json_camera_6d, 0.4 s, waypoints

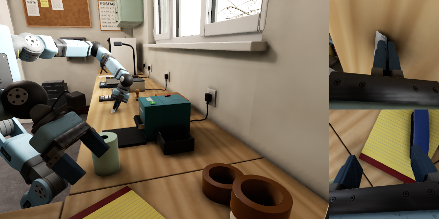R -155 105 409, 69 72 9, -20 30 -93, 85. L -291 -15 1184, -42 89 18, 88 34 34, 2. Camera 1153, -1 -95 -31
{"right": {"position": [-0.155, 0.105, 0.409], "rotation": [0.696, -0.624, -0.355, -0.201, 0.305, -0.931], "gripper": 0.085}, "left": {"position": [-0.291, -0.015, 1.184], "rotation": [-0.237, -0.297, 0.925, 0.877, 0.343, 0.335], "gripper": 0.002}}

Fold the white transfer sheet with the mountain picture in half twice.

{"right": {"position": [-0.154, 0.105, 0.409], "rotation": [0.696, -0.624, -0.355, -0.201, 0.305, -0.931], "gripper": 0.085}, "left": {"position": [-0.288, -0.021, 1.183], "rotation": [-0.239, -0.298, 0.924, 0.697, 0.610, 0.377], "gripper": 0.004}}
